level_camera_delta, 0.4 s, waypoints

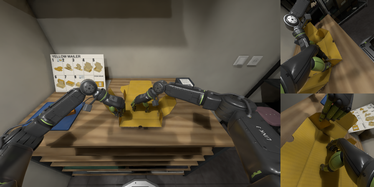R 1 485 407, 0 100 0, -98 0 18, 63, tips 15 8 124, 21 87 125, 3 86 125, -12 87 122, -27 88 110. L -115 434 327, 3 100 0, -100 3 -7, 0, tips 16 -40 124, 17 -51 125, 6 -43 69, -10 -40 61, -21 -39 55. Base. Head 0 40. Camera 502, 0 64 77, 100 0 0

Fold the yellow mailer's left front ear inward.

R503512498498500499509t500495500i500500500m500508502r500499500l500501500 L500503545481499498500t502475489i505524487m500500496r500499497l500499497 B500501500 E503501
